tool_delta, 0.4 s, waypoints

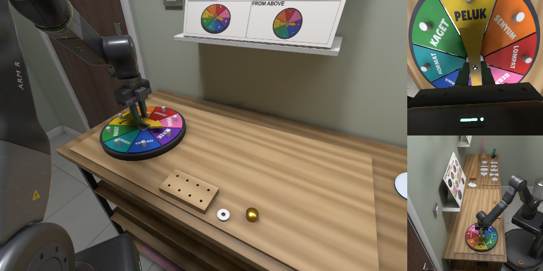R -235 371 603, 1 100 1, 51 -1 86, 23. Base. Camera 444, -3 61 79, 100 5 0

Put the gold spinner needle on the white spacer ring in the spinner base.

R500500505501500500477 B500500500
